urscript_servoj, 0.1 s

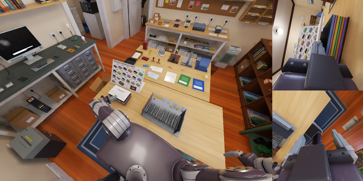R joints 50 11 19 122 0 28 -16, 255 -417 307, 1 -1 -100, -56 -83 0, 94. L joints 81 117 -2 35 -107 -100 -61, 325 511 84, 88 -47 1, 0 -2 -100, 5. Torso joints 905. Base. Head 33 54. Camera 3 41 918, 50 32 -81, 54 -84 0
servoj([0.8699, 0.1856, 0.3326, 2.1235, 0.0046, 0.4886, -0.2813]) # right
rq_move(0) # right
servoj([1.4111, 2.0470, -0.0319, 0.6127, -1.8615, -1.7404, -1.0614]) # left
rq_move(240) # left
set_torso([0.905])
set_base([0.000, 0.000, 0.0000])
set_head([0.5735, 0.9372])

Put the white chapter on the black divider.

servoj([1.4110, 2.0608, -0.0370, 0.5991, -1.8566, -1.7426, -1.0577]) # left
rq_move(255) # left
set_base([0.000, 0.000, -0.0001])
